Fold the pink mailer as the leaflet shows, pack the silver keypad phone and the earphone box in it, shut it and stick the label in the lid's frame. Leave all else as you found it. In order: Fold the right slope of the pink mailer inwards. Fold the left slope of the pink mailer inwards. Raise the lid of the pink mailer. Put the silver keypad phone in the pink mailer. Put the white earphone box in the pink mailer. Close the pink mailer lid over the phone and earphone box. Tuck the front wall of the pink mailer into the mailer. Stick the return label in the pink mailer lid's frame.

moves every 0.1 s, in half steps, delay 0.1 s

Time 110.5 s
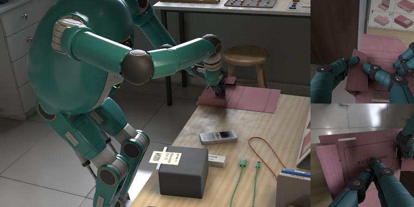C528 R547678586515594532538465585000t500521644i512523658m488522657e484617517 L554676614586537466463499407008t500508641i512488644m488478646e512684702

L500508496510506497500i500502500
L500508496t500501501i500500501m500506499
Lt500503502i500498501m500504499
Lt500504503i500497502m500503500
Lt500505502i500497501m500502500
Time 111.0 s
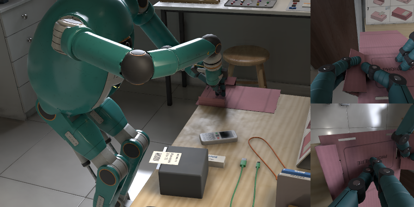C528 R547678586515594532538465585000t500521644i512523658m488522657e484617517 L554678614586538466460509409007t500508642i512489645m488479646e513682703

Lt500504502i500497501
Lm500502500
Lt500503501i500498501
Li500498501m500502500
hold
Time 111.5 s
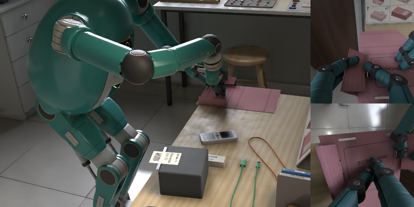C528 R547678586515593532538465585000t500521644i512523658m488522657e484617517 L554678614586538466460509409014t500513645i512486646m488477647e513682703

hold
hold
Lm500502499
Lt500502500i500497500
Lt500507501i500493501m500499500
